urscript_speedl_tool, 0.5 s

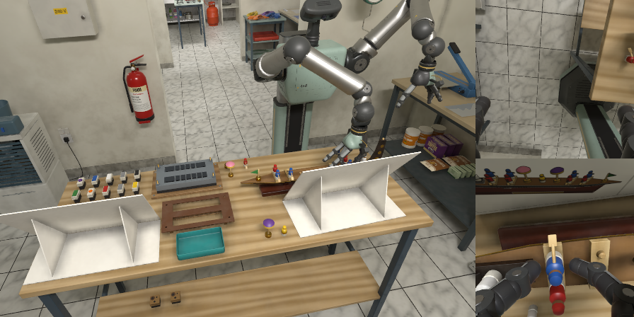R 441 754 1005, -4 100 -1, -98 -4 -18, 28, tips 0 -24 145, 23 99 133, 0 22 147, -23 102 129. L 749 584 1201, 0 100 0, -98 0 -20, 126, tips 0 76 145, 23 -102 129, 0 -74 147, -23 -102 129. Base. Camera 850, -2 58 81, 100 3 0

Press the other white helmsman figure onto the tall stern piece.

speedl(in_tool([-0.001, 0.003, -0.035, 0.00, 0.00, 0.00]), a=5) # right
rq_move(196) # right
set_thumb([0.000, 0.000, 0.000]) # right
set_index([0.000, -0.002, 0.002]) # right
set_middle([0.000, 0.000, 0.000]) # right
set_ring([0.000, 0.000, 0.000]) # right
speedl(in_tool([0.000, 0.000, 0.000, 0.00, 0.00, 0.00]), a=5) # left
rq_move(0) # left
set_thumb([0.000, 0.000, 0.000]) # left
set_index([0.000, 0.000, 0.000]) # left
set_middle([0.000, 0.000, 0.000]) # left
set_ring([0.000, 0.000, 0.000]) # left
set_base([0.000, 0.000, 0.000])
